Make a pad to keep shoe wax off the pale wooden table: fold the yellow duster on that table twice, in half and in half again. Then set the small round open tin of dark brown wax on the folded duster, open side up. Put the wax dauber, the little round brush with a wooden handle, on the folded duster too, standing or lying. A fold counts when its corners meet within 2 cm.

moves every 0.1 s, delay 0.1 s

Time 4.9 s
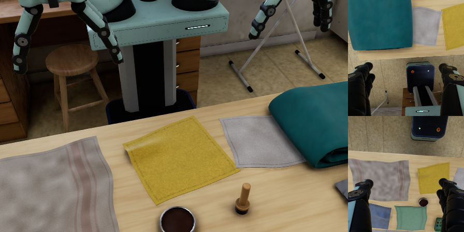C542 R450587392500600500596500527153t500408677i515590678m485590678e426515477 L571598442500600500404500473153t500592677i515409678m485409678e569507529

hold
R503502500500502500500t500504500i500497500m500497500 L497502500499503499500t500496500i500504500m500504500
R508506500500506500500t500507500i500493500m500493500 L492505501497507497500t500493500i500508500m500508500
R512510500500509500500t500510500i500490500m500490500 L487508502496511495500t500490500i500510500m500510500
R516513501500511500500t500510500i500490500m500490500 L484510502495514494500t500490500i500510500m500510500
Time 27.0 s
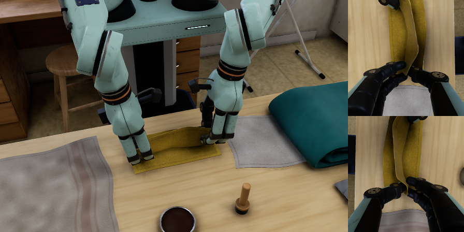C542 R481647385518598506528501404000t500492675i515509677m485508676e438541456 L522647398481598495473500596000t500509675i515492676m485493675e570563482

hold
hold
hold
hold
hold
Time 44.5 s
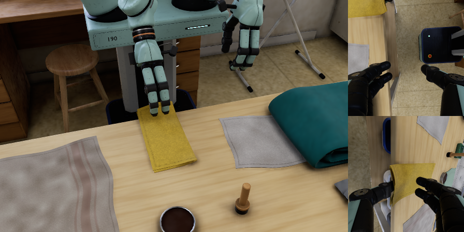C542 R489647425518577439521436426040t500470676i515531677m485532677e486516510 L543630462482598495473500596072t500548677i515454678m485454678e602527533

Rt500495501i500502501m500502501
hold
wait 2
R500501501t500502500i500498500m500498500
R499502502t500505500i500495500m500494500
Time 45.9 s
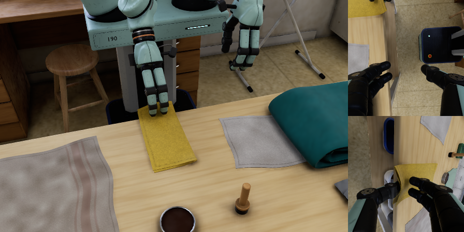C542 R489649426518577439521436426012t500481675i515516677m485516677e487517510 L543630462482598495473500596072t500548677i515454678m485454678e602527533

R500501501t500502499i500499500m500499500
Rt500502499i500499500m500498500
hold
Rt500502500i500499500m500499500
Rt500499501i500491498m500492498
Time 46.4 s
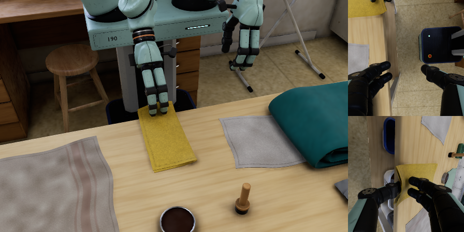C542 R489649426518577438521436426009t500483675i515515677m485514677e488518511 L543630462482598495473500596072t500548677i515454678m485454678e602527533

Rt500512499
Rt500511501i500493499
hold
Rt500514498
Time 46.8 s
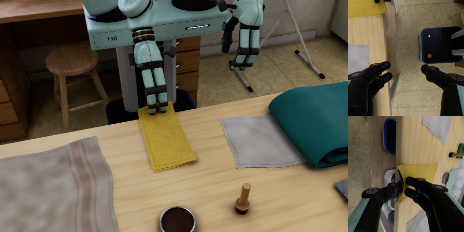C542 R488649427517577438521436426000t500486678i515507675m485507675e488518511 L543630462482598495473500596072t500548677i515454678m485454678e602527533

Rt500519493
Rt500521489
Rt500520488
Rt500516489
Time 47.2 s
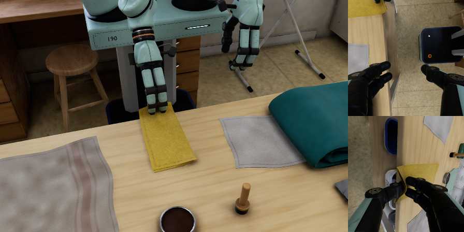C542 R488649428517577439521437425000t500490678i515508676m485508676e488517511 L543630462482598495473500596072t500548677i515454678m485454678e602527533

Rt500514490
Rt500504496
Rt500500499
hold
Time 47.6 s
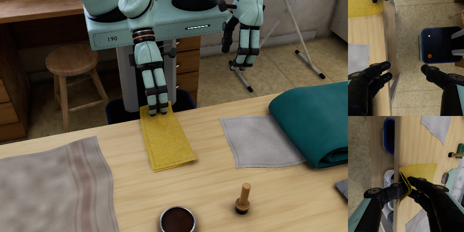C542 R489649426518577438521436426000t500493674i515510677m485510676e488518511 L543630462482598495473500596072t500548677i515454678m485454678e602527533

Rt500500501
R500499500501500500500
R501495497505500501500t500501500
R502490493510500503500
R503486491513500504500
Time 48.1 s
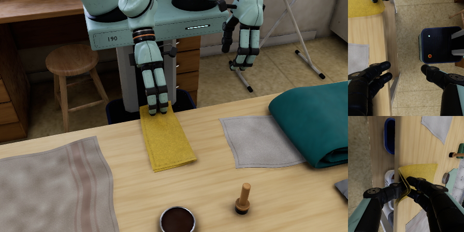C542 R489648426517578440521438424000t500491675i515509677m485509676e485516510 L543630462482598495473500596072t500548677i515454678m485454678e602527533

R503485491513500504500
R502485490513500504500
R502485488513500504500
R502485487513500504500
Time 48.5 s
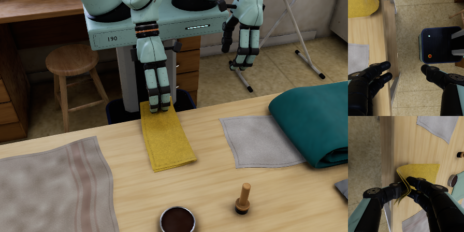C542 R490643423512589456524454415000t500491675i515509677m485509676e464508501 L543630462482598495473500596072t500548677i515454678m485454678e602527533

R503485487514500504500
R504485485515500504500e478510473
R505486483516500504500e490515473
R506488483517500504500e499519473
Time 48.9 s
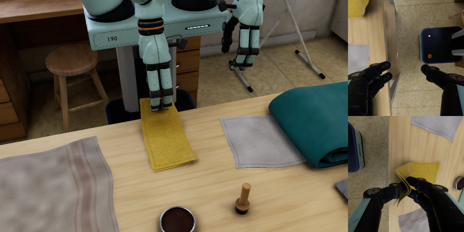C542 R491636417506596474526473407000t500491675i515509677m485509676e449509489 L543630462482598495473500596072t500548677i515454678m485454678e602527533

R506489482516500504500e509522474
R506491481515500504500e515526473
R507495479515500503500e517532471
R507503476512500503500e518538469
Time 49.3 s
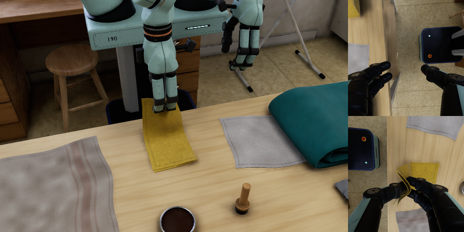C542 R493631409500600499527499404000t500491675i515509676m485508676e454522474 L543630462482598495473500596072t500548677i515454678m485454678e602527533

R507510473510500503500e519543469
R507515475507500502500
R507517477505500502500
R505519482503500501500
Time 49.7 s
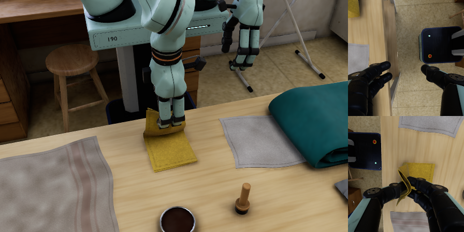C542 R496634399497599512527513405000t500490675i515509676m485508676e459535465 L543630462482598495473500596072t500548677i515454678m485454678e602527533

R504521486
R503521488
R503520489
R502515492
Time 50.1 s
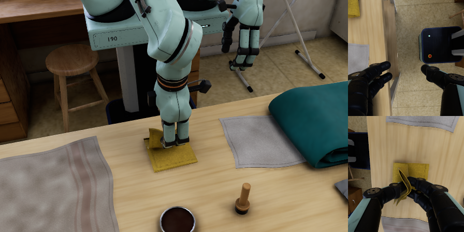C542 R498644392496599515527516405000t500490675i515509676m485508676e464551457 L543630462482598495473500596072t500548677i515454678m485454678e602527533

hold
hold
R500500500
hold
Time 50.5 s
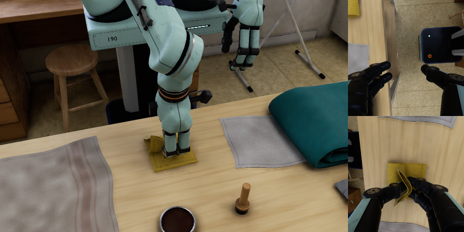C542 R499646391496599515527516405000t500490675i515509676m485508676e464552457 L543630462482598495473500596072t500548677i515454678m485454678e602527533

hold
hold
R500500499498500500500t500494502i500505502m500506503
R501500497496500499500t500489502i500510502m500510503
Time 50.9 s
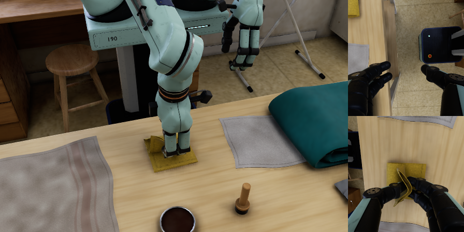C542 R499646391496599515527515405000t500490675i515509677m485509676e464552457 L543630462482598495473500596072t500548677i515454678m485454678e602527533

R501500497495500498500t500484502i500515502m500515503
R501499496494500498500t500488500i500513500m500512500
R501499495494500498500t500490500i500511500m500511500
R502498495494500498500t500491499i500510499m500510499
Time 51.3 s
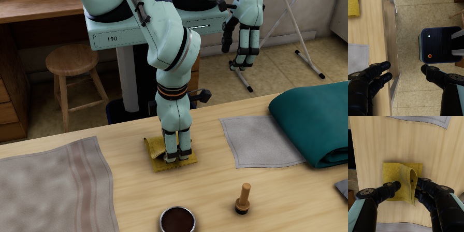C542 R499647388498600506527506404028t500474677i515524678m485524678e462547459 L543630462482598495473500596072t500548677i515454678m485454678e602527533

R502498494495500499500t500490500i500510500m500510500
R502499493496500499500t500489500i500511500m500511500
R502499492t500489500i500511500m500511500
R502500492t500489500i500512500m500512500
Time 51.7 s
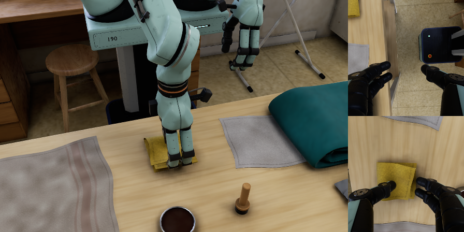C542 R500646386500600501527501404050t500463677i515535678m485535678e462545460 L543630462482598495473500596072t500548677i515454678m485454678e602527533

R502500491t500489500i500512500m500512500
R502499491t500489500i500512500m500512500
R502497492t500488500i500512500m500512500
R502495493
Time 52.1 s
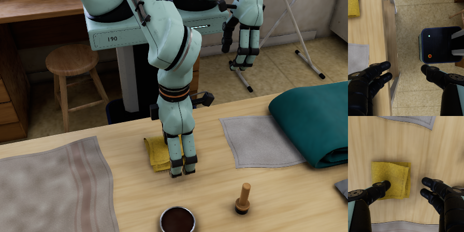C542 R501645382500600500527500404081t500448677i515551678m485551678e463550458 L543630462482598495473500596072t500548677i515454678m485454678e602527533

R502492494
R502486495
R501480497
R500476499
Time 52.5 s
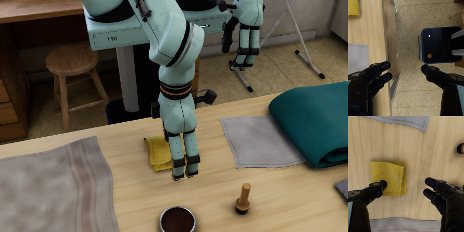C542 R502641380500600501527501404090t500443677i515555678m485555678e464551457 L543630462482598495473500596072t500548677i515454678m485454678e602527533

R500476500
R500479501
R500488501
hold
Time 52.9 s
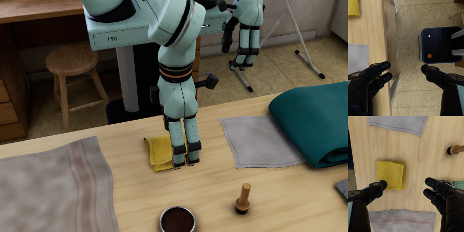C542 R502632380500600500527500404090t500443677i515555678m485555678e463548458 L543630462482598495473500596072t500548677i515454678m485454678e602527533

hold
hold
hold
R498501503500495500500t500503500i500496500m500497500
R497503507500490500500t500507500i500493500m500494500
